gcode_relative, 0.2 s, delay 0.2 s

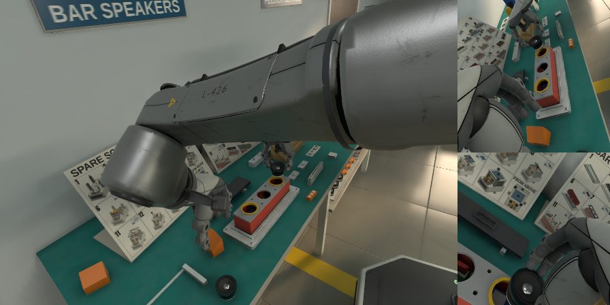R 576 111 128, 2 0 -100, 99 -16 2, 43, tips 14 20 134, 26 80 136, 7 80 135, -11 46 60. L 566 486 218, 0 0 -100, -21 98 0, 66, tips 12 -10 134, 26 -92 135, 7 -92 135, -11 -44 71. Base. Camera 347 744 565, 48 -73 -49, -86 -49 -11

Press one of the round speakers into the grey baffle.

T1 G91 G1 X0.7 Y1.0 Z-8.1 A0.0 B0.0 C0.0 S28.6
T2 G91 G1 X0.0 Y0.0 Z0.0 A0.0 B0.0 C0.0 S66.4
